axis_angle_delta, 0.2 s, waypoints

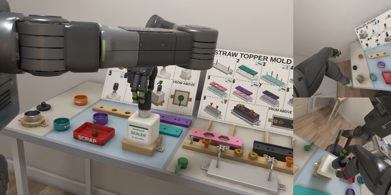R 359 -408 180, 0 1 -100, -90 43 0, 54, tips 15 13 124, 24 82 125, 6 82 125, -10 40 66, -21 39 60. L 499 -80 471, 0 0 -100, -100 0 0, 96, tips 15 12 123, 21 -106 124, 4 -106 125, -13 -107 122, -28 -104 102. Camera -523 -413 516, 93 0 -36, 2 -100 5

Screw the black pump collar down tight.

right position: -0.1 -0.2 -0.1; rotation: -0.56 -0.22 0.80 0.7; thumb: 0.0 -0.1 0.0; index: 0.0 0.0 0.0; middle: 0.0 -0.1 0.0; ring: -0.1 0.0 0.0; little: 0.1 0.0 0.0
left position: -0.1 -0.1 0.0; rotation: 0.28 -0.96 -0.08 0.1
